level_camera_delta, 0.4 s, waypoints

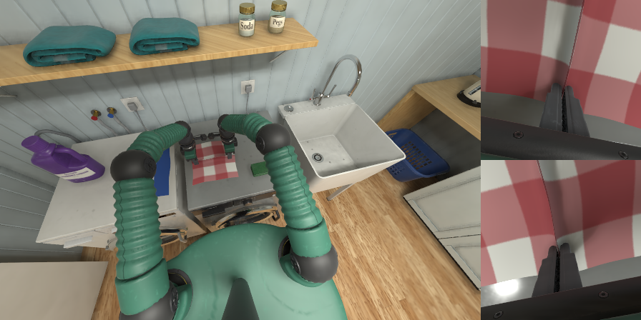R -61 760 498, 0 100 0, -21 0 98, 2. L -245 760 460, 0 100 0, 21 0 -98, 2. Base. Head -14 58. Camera 1624, 0 85 53, 100 0 0

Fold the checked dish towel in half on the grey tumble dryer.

R500488500500500500498 L500488499500500500498
